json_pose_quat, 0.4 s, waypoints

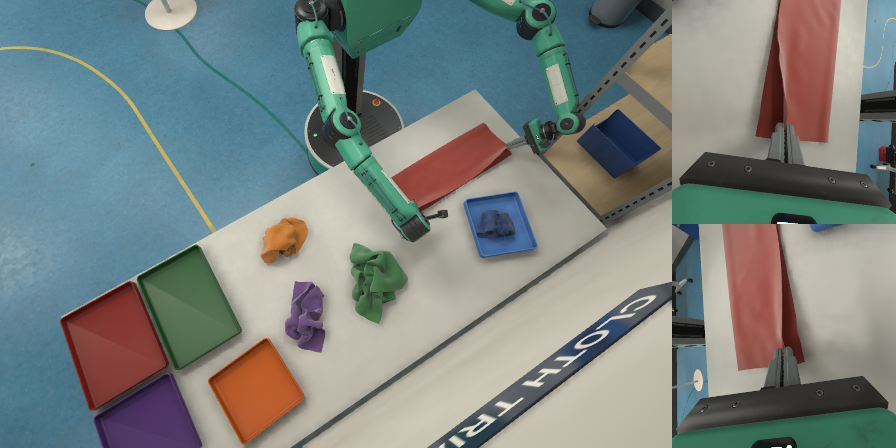R 720 -231 823, -42 47 -78, 88 0 -47, 2. L 697 237 822, -41 -47 -78, -88 0 47, 2. Base. Camera 1008 -716 2015, -31 17 -94, 52 85 -1
{"right": {"position": [0.720, -0.231, 0.823], "rotation": [0.333, -0.706, -0.625, -0.001], "gripper": 0.002}, "left": {"position": [0.697, 0.237, 0.822], "rotation": [0.331, 0.708, -0.624, 0.001], "gripper": 0.002}, "base": [0.000, 0.000, 0.000]}

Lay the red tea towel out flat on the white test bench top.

{"right": {"position": [0.723, -0.231, 0.812], "rotation": [0.331, -0.706, -0.626, -0.001], "gripper": 0.000}, "left": {"position": [0.700, 0.237, 0.811], "rotation": [0.330, 0.708, -0.624, 0.000]}}
